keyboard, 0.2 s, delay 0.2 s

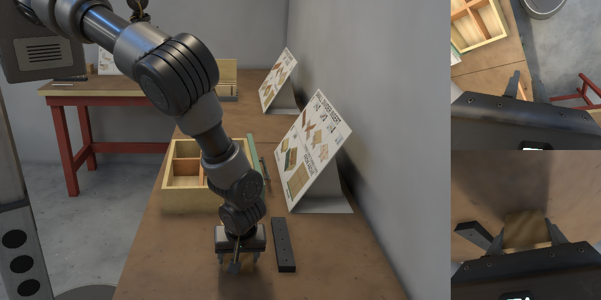R 30 618 713, -2 91 41, -100 0 -5, 70. L -280 281 1362, 5 99 9, -88 0 48, 26. Base. Camera 1469, 0 42 91, 100 0 0

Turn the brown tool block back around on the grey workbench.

R> a6 w3 e4 x10
